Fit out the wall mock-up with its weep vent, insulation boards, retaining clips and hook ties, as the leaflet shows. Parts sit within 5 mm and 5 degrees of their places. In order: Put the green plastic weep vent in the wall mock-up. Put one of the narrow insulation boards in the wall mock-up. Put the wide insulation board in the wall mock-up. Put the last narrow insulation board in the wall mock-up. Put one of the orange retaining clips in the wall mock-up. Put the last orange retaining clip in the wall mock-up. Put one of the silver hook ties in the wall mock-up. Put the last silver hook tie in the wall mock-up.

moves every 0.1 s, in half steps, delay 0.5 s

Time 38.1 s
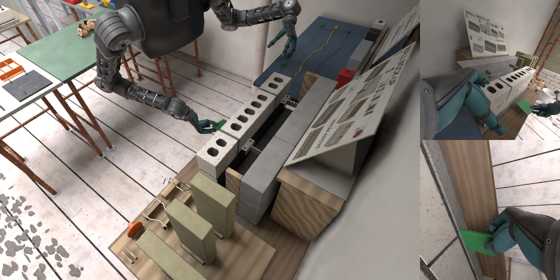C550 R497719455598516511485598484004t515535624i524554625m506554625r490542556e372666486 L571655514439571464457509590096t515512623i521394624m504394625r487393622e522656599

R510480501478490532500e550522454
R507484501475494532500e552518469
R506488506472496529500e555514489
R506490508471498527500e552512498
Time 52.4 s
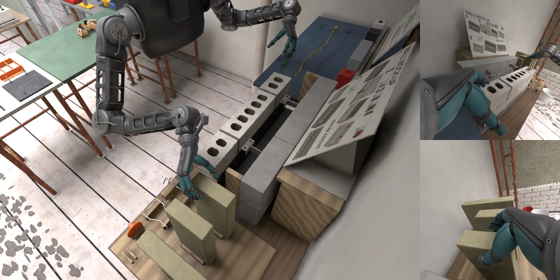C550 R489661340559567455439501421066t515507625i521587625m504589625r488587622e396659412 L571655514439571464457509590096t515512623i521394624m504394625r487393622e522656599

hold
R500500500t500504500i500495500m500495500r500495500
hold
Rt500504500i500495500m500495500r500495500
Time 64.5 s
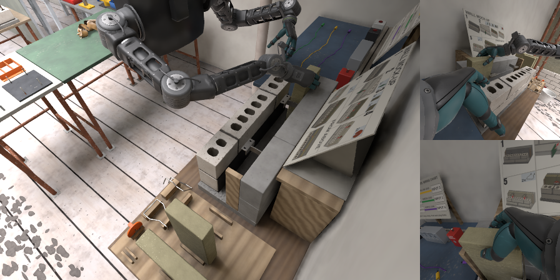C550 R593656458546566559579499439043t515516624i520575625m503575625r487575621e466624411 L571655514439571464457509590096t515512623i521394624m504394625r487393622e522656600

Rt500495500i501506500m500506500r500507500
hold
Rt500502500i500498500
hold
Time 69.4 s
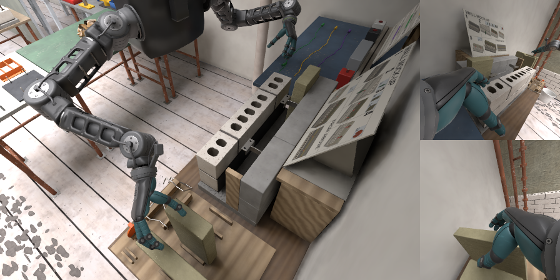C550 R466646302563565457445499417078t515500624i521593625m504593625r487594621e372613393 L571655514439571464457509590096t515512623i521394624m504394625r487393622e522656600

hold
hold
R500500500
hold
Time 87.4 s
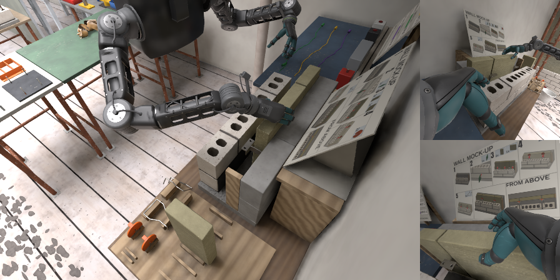C550 R554650408548566558579497438065t515507624i521587625m503587626r487587622e422633391 L571655514439571464457509590096t515512623i521394624m504394625r487393622e522656600

R421484443498536487500
R424484443497536489500
R423486445497536489500
R424486443497536489500
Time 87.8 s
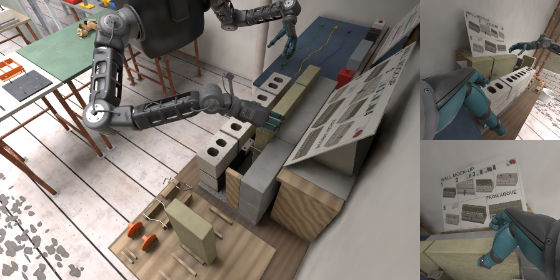C550 R539643394563563546564491424078t515500624i521593625m504593626r487593622e403632390 L571655514439571464457509590096t515512623i521394624m504394625r487393622e522656600

R424490443498536490500
R425494442501538493500e442486519
R427496443503538494500e448480516
R428500442504536496500e455478515
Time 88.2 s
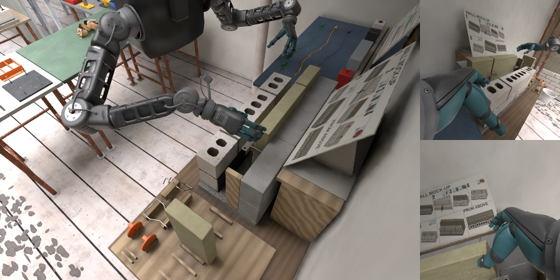C550 R523639382578557526541484410078t515500624i521593625m504593626r487593622e385632394 L571655514439571464457509590096t515512623i521394624m504394625r487393622e522656600

R428504442504536499500e459476513
R430508440507536501500e466472509
R430510440509538503500
R431516442510538504500
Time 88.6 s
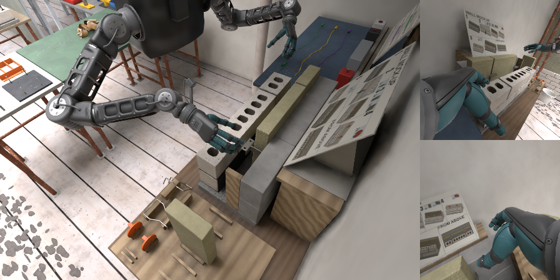C550 R507637369585553504515483403078t515500624i521593625m504593626r487593622e373629398 L571655514439571464457509590096t515512623i521394624m504394625r487393622e522656600

R431518442510536507500
R432520440511536508500
R431520439513536507500
R432518440513536507500
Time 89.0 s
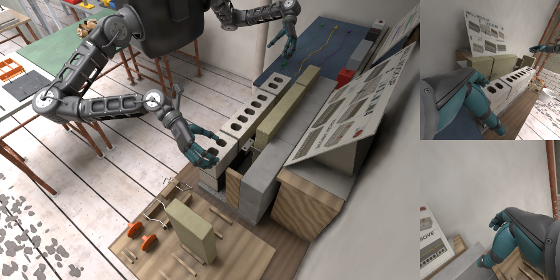C550 R492639355583553484489488401078t515500624i521593625m504593626r487593622e365624400 L571655514439571464457509590096t515512623i521394624m504394625r487393622e522656600

R434518439513536507500e500492497
R445522442510534507500e508504494
R458526446510530507500
R481532454507520504500
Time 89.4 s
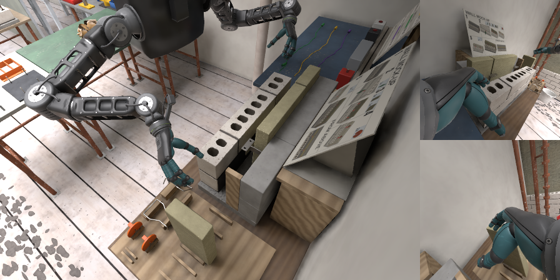C550 R479642344576558469467494406078t515500624i521593625m504593626r487593622e363621401 L571655514439571464457509590096t515512623i521394624m504394625r487393622e522656600

R502534460504512501500
R515530473501506501500
R517522486
R510510493
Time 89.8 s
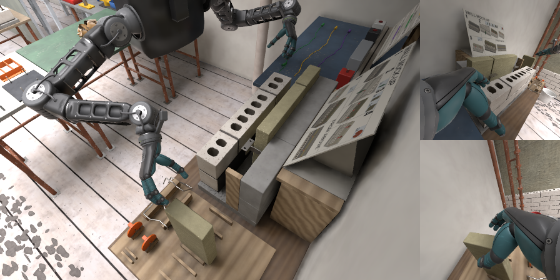C550 R466647331563564457445499417078t515500624i521593625m504593626r487593622e362619401 L571655514439571464457509590096t515512623i521394624m504394625r487393622e522656600

hold
hold
hold
R504506496
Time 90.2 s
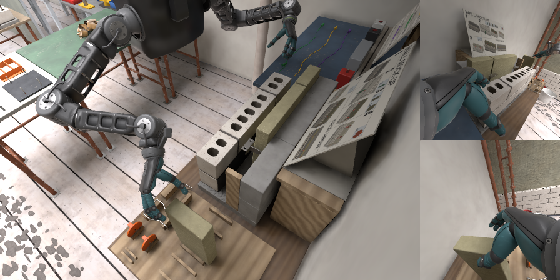C550 R466654323559566454438501421078t515500624i521593625m504593626r487593622e370628399 L571655514439571464457509590096t515512623i521394624m504394625r487393622e522656600

R511512491t500507500i500495500m500495500r500495500
R518520484
R522524483501500501500i500495500m500495500r500495500
R524526481t500504500i500498500m500499499
R522524483t500512500i500494500m500497499
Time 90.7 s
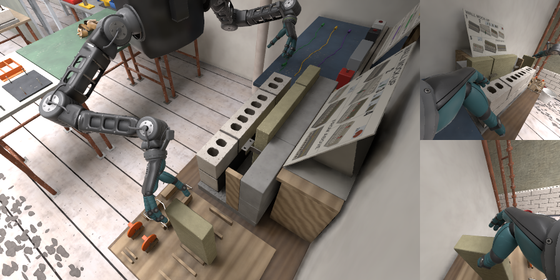C550 R467654323559566454438501421078t515500624i521593625m504593626r487593622e370629399 L571655514439571464457509590096t515512623i521394624m504394625r487393622e522656600

R520522486t500500501i500498500m500499500r500499500
R515518487t500497500
R511514491
R507508493i500501500
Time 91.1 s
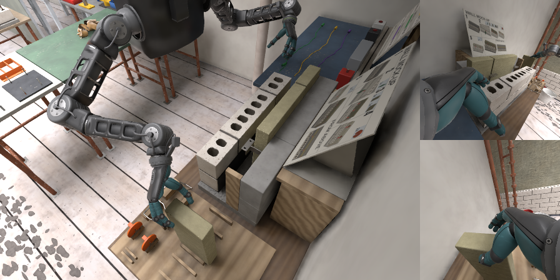C550 R471659320558567455438501421066t515507624i521588625m504588626r487588622e375633399 L571655514439571464457509590096t515512623i521394624m504394625r487393622e522656600

R503504497
hold
hold
Rt500506500i500495500m500495500r500495500
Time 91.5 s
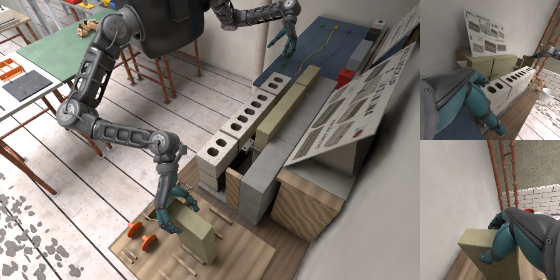C550 R474663317558567455438501421062t515509625i521585625m504586625r487587622e380637398 L571655514439571464457509590096t515512623i521394624m504394625r487393622e522656600

hold
Ri500495500m500495500r500495500
Rt500504500i500495500m499495500r500495500
Rt500504500i500495500m499495500r500495500
Rt500504500i500495500m500495500r500495500
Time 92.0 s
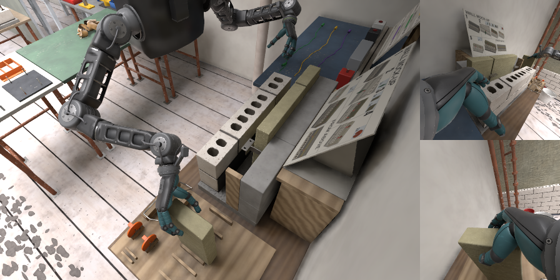C550 R475664316558567454438501421064t515507624i521586625m504586625r487587622e381638398 L571655514439571464457509590096t515512623i521394624m504394625r487393622e522656600

Rt500499500i500495500m500495500r500495500
Rt500507499m500498499r500494500
Rt502527494i499488497m500494498r500496500
Rt504544486i499480494m500491497r501495499
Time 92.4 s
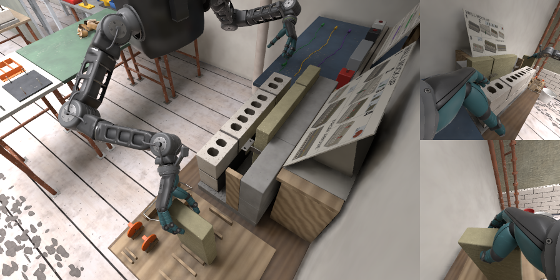C550 R475664316558567454438501421052t515513624i521580625m504580625r487581622e381638398 L571655514439571464457509590096t515512623i521394624m504394625r487393622e522656600

Rt505547483i499476493m501488497r501493498
Rt505546483i500473493m501486496r501492498
Rm501485496
Ri499473492
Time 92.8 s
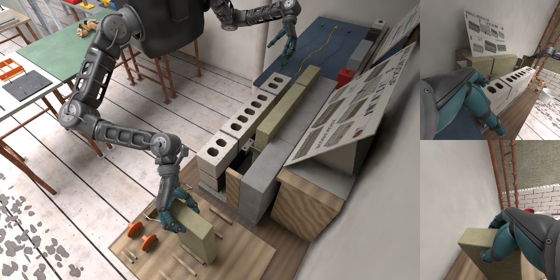C550 R475664316558567454438501421047t515513624i521575626m504576625r487575622e381638398 L571655514439571464457509590096t515512623i521394624m504394625r487393622e522656600

Rm500486496r500493499
R500496500
R500476500499500499500
R500450500
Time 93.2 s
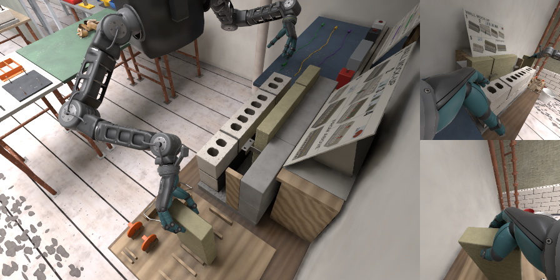C550 R475664316558567454438500421044t516517624i521575625m504576625r487576622e381638398 L571655514439571464457509590096t515512623i521394624m504394625r487393622e522656600

R500420500497500497500e496472487
R500398500499500496500e497466483
R499386499497500494500e500468483
R500386500t502546482r501493498e505472483
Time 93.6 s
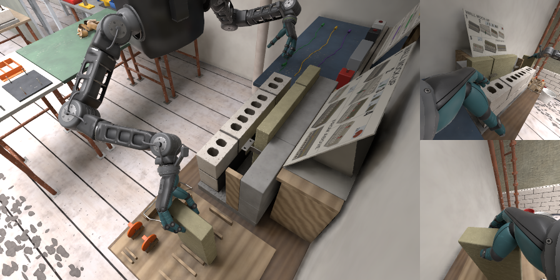C550 R475664316558567454438500421043t516516624i521575625m504575625r487575622e381638398 L571655514439571464457509590096t515512623i521394624m504394625r487393622e522656600

R500386500497500497500e511472483
R500386500496500496500e514474483
R500388500497500494500e518472481
R499388501497500494500
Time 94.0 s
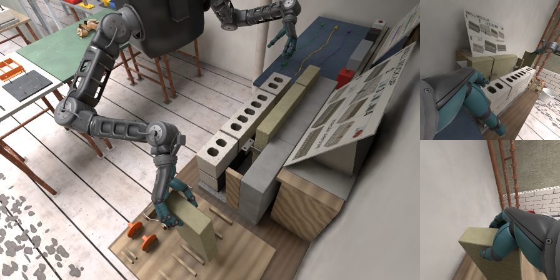C550 R475649316560565453438500421043t516516624i520575625m504575625r487575622e381633396 L571655514439571464457509590096t515512623i521394624m504394625r487393622e522656600

R500388500
R501390501497500497500
R504396504496496496500
R506410508496492496500e522470485
